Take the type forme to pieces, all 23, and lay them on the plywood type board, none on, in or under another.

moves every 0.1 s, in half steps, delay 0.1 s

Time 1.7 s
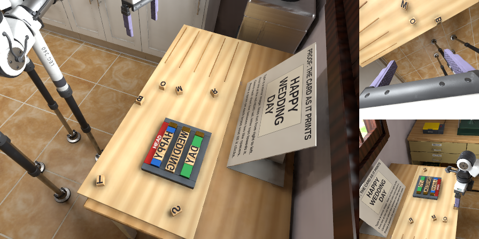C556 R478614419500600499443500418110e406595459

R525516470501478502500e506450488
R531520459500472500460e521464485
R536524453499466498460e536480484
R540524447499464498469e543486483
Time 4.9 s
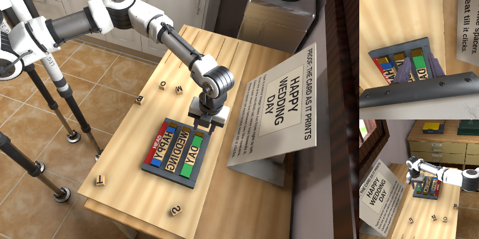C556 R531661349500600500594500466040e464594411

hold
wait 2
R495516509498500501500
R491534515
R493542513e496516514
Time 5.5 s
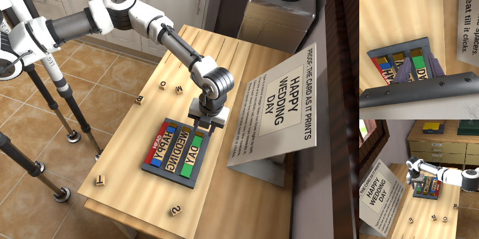C556 R530663350500600500594500466040e464596412

R498534507e501508502
R498526501
R500518500
R500510500
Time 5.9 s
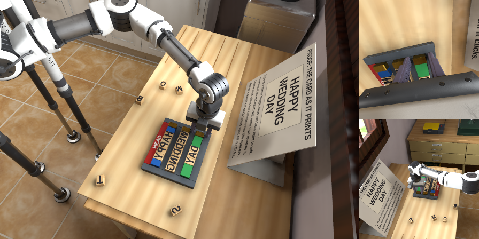C556 R530669351500600500594500466040e464598413

R500504500
hold
hold
R500500500500500500482
hold
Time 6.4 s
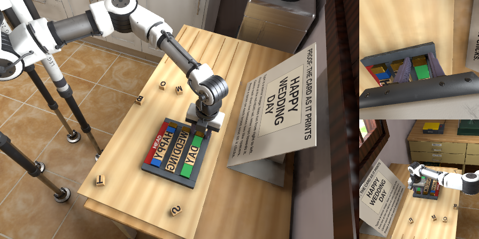C556 R530670351500600500594500466040e464599413

hold
hold
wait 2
R500494500
R500482500500500500490
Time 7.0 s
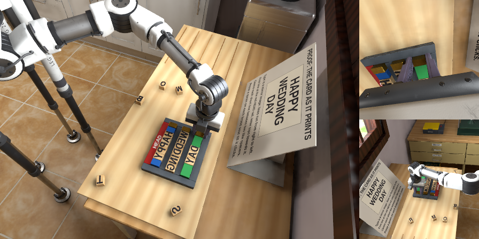C556 R530670351500600500594500466029e464599413

R504468499
R510460500
R522464511
R532476536
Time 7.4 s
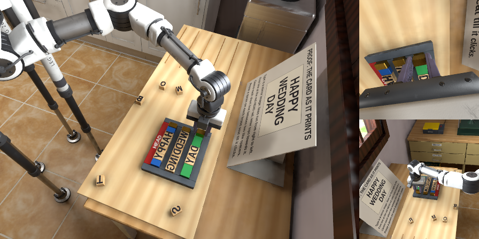C556 R530665351500600500594500466029e464597412

R539488558e496500508
R541496570e498500507
R539504564
R534516555
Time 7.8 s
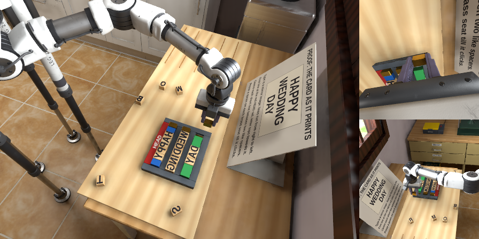C556 R537662361500600499594500466029e464596413

R523518538
R511512520
hold
hold
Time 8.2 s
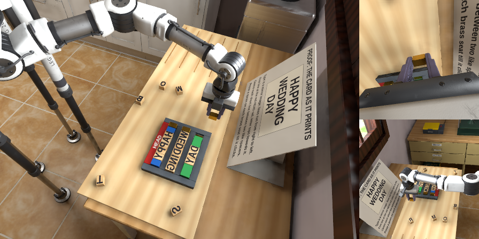C556 R542665369500600500594500466029e464599414

hold
R502526499
R502550499
R500552500
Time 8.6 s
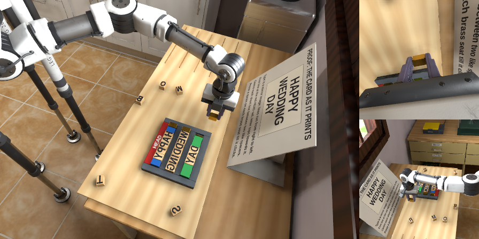C556 R543670369500600500594500466029e464602413

R499530498500498500515
R500510500500498500511
hold
hold
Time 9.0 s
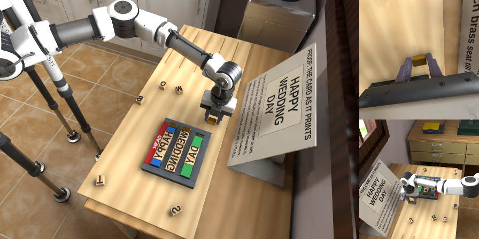C556 R543673369500600500594500467044e465604413

hold
hold
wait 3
R500482500e497480500
R496464498e497476503
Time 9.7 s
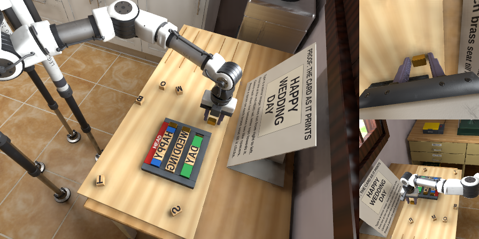C556 R543673369500600500594500467040e465604413

R481454489e490468510
R461460480
R440472467
R425482461
